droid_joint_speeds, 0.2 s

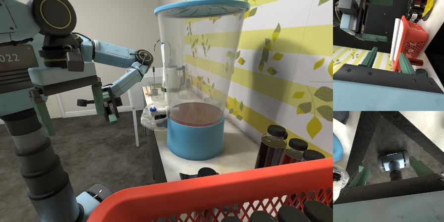R joints 95 13 -85 92 -85 96 -100, 422 1 1060, 0 0 -100, 0 -100 0, 110. L joints 66 60 -111 138 -60 -57 18, 396 110 1034, 83 -55 12, 16 4 -99, 61. Torso joints 302. Camera 792 -176 1224, -52 76 -40, 83 55 -3

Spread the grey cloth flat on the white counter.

[-0.01, 0.00, 0.00, 0.00, -0.01, -0.01, 0.00, 0.00, 0.24, -0.20, -0.43, 0.01, 0.07, -0.41, 0.33, 0.45, 0.004]
